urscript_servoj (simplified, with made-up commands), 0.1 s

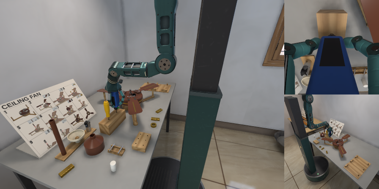R joints -3 -11 99 -26 -57 -136, 369 -24 860, 0 1 -100, -84 54 1, 40, tips 0 -29 152, 26 15 152, -21 12 156. Torso joints 842. Base. Camera -65 596 1249, 34 -85 -41, -93 -36 -3
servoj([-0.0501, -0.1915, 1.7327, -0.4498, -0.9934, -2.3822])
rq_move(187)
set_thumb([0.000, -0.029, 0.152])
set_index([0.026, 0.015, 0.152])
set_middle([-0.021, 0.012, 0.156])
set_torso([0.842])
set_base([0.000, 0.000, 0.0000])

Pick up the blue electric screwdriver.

servoj([-0.0517, -0.2000, 1.8380, -0.4342, -1.0802, -2.4285])
rq_move(213)
set_thumb([0.000, -0.003, 0.140])
set_index([-0.006, -0.003, 0.133])
set_middle([-0.009, 0.005, 0.152])
set_base([0.000, 0.000, 0.0002])
